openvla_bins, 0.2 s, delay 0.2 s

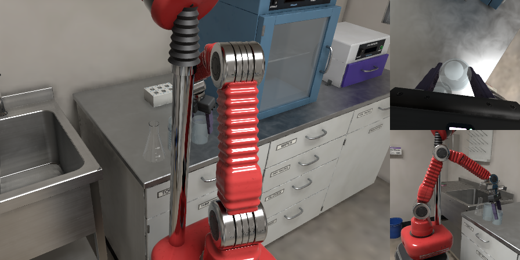R 25 -12 1406, 11 67 73, 85 32 -42, 71. Camera 802, 6 -84 -53

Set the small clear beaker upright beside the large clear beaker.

128 128 128 128 128 128 173
